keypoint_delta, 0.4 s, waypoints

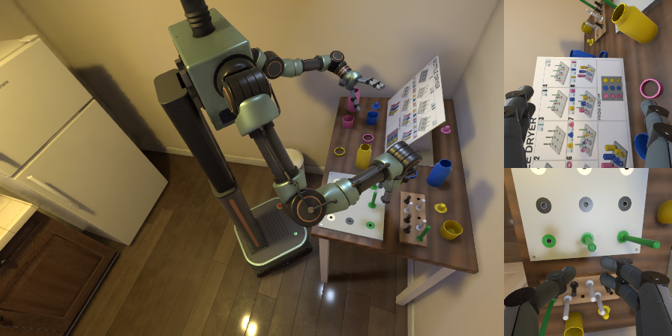R 291 839 472, 0 99 12, 32 -12 94, 29, tips 0 -23 145, 12 23 147, -12 22 146. L 352 778 920, 49 44 -76, -46 87 20, 126, tips 0 75 145, 12 -74 147, -12 -74 147. Base. Camera 994, -18 77 61, 97 23 0

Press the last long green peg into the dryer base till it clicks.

R600500378502499502498500494t500501501i500500500m500499500 L501500500
